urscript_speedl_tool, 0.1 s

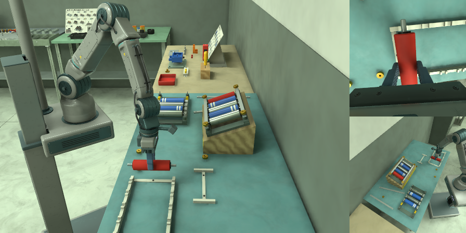R -106 679 943, 0 100 -8, -7 -8 -99, 39. Base. Camera 1637, -1 46 89, 100 3 0

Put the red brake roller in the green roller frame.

speedl(in_tool([0.012, -0.243, -0.025, -0.09, 0.03, 0.00]), a=5)
rq_move(186)
set_base([0.000, 0.000, 0.00])
